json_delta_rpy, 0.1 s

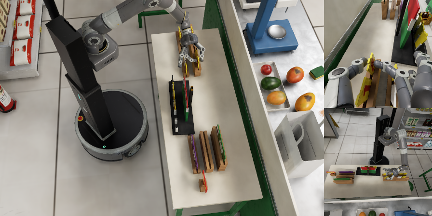R 522 -378 132, -27 -75 -60, -89 43 -13, 16, tips 0 -41 176, 30 103 172, 0 -2 169, -30 103 172. Base. Camera -464 -1206 1798, 31 37 -87, 75 -66 -1

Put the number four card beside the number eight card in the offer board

{"arm": {"position": {"x": -0.1, "y": -0.5, "z": -0.5}}}
